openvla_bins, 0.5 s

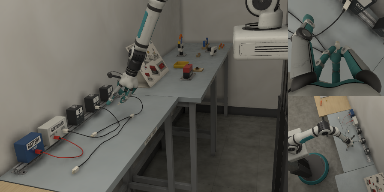R -111 20 1552, -32 85 42, 65 -12 75, 71, tips 0 -91 147, -13 4 122, 10 15 150, 13 -17 92, -5 -6 146. Base. Camera 610, -7 -94 -33

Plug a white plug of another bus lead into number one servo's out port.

113 131 134 159 170 172 90 128 128 128 128 128 128 128 128 128 128 128 128 128 128 128 128 128 128
